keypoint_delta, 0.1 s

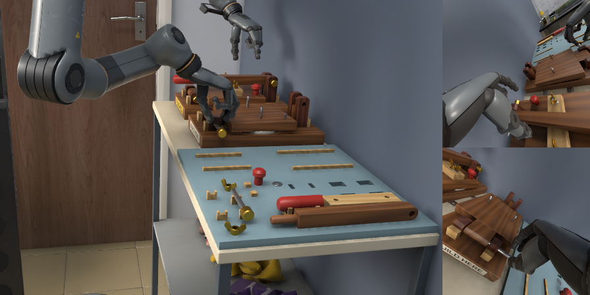R 11 358 1208, 14 99 3, 96 -14 24, 19, tips 17 30 124, 25 64 124, 6 67 125, -13 40 67. L 98 268 1585, 15 98 -14, -72 21 66, 56, tips 17 3 124, 28 -95 125, 6 -44 75, -13 -41 66. Base. Camera 1246, 2 34 94, 100 -6 0

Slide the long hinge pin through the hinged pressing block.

R500501469505499501496500499t500500500i500500500m500496499r500500500 L500500499497500504503498498t501499500i500499500m500500500r500500500 B500500500
